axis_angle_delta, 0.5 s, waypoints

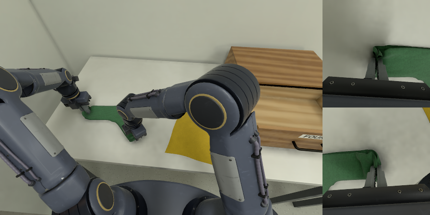R 349 153 28, 6 6 -100, -75 -66 -9, 4. L 459 433 15, 2 -10 -99, 13 -99 10, 5. Base. Camera 46 10 636, 61 6 -79, 10 -99 0

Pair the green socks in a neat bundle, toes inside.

right position: 4.3 3.5 5.3; rotation: 0.14 -0.06 0.99 6.8; gripper: 0.0
left position: 0.0 -0.1 0.0; rotation: -0.99 -0.11 0.00 5.1; gripper: 0.0
base: 0.0 0.0 0.0
